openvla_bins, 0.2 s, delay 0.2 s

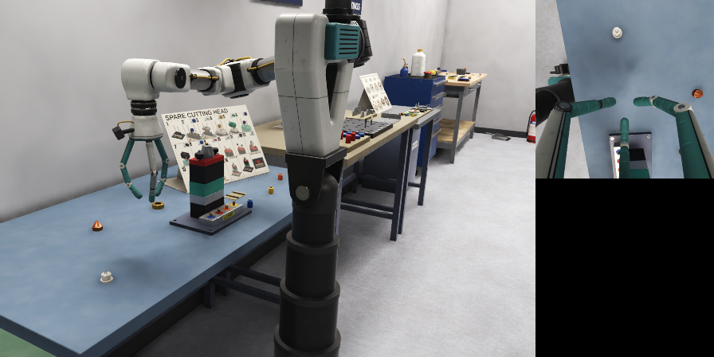R -296 40 1181, -2 95 30, -46 -27 85, 35, tips 0 -24 200, 20 12 199, -21 12 199. Base. Camera 548, 3 -96 -29

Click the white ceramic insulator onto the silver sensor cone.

114 156 105 128 120 126 52 128 128 128 128 128 128 128 128 128 128 128 128
